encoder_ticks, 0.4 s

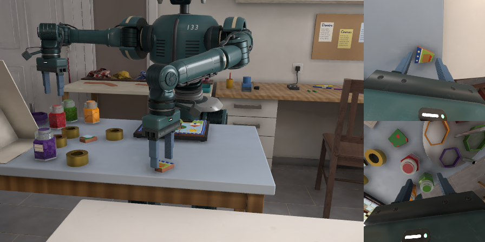R joints 96 83 -92 116 -88 93 47, 369 -389 124, 0 0 -100, -24 -97 0, 61. L joints 85 9 -99 39 -86 81 -70, 625 126 28, 0 0 -100, 98 -18 0, 59. Torso joints 355. Base. Camera 1349 394 343, -92 -28 -27, -29 96 2
3141,2993,997,3365,1050,3107,2582,61,3020,2146,926,2487,1075,2968,1246,59,355,0,0,2048

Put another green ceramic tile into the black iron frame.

3140,2993,997,3365,1050,3107,2582,61,3013,2143,925,2480,1073,2961,1243,59,355,0,0,2048
